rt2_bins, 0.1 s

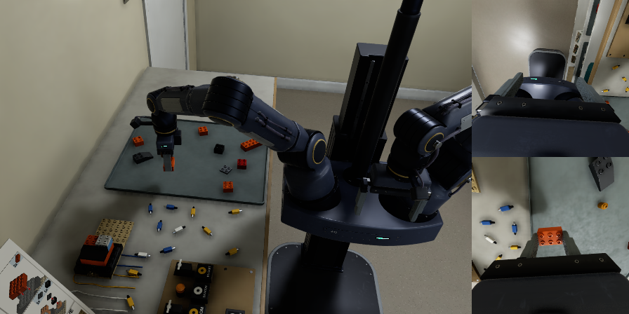R 32 -600 97, 0 1 -100, -98 -17 0, 47. L 308 -21 264, 0 0 -100, 0 -100 0, 110. Base. Camera 945 -304 906, -77 -7 -64, -12 99 4

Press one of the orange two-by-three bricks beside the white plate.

0 144 121 130 127 128 125 170 128 128 128 128 128 128 0 128 128 128
